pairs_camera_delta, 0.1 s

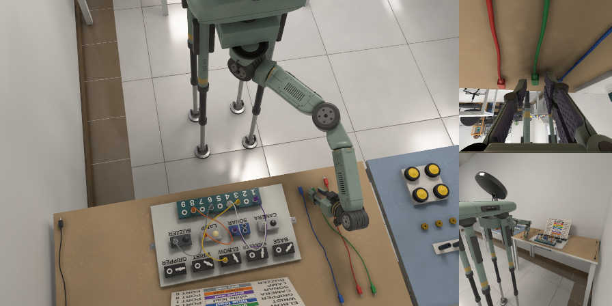R 341 157 1595, -33 -28 90, -91 34 -23, 30. Base. Camera 1533, 6 -40 -92

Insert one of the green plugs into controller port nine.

position x=+0 y=+1 z=+2 rotation rx=-0.1 ry=+0.2 rz=+0.0 | base forward=+0 left=+0 turn_left=+0.0
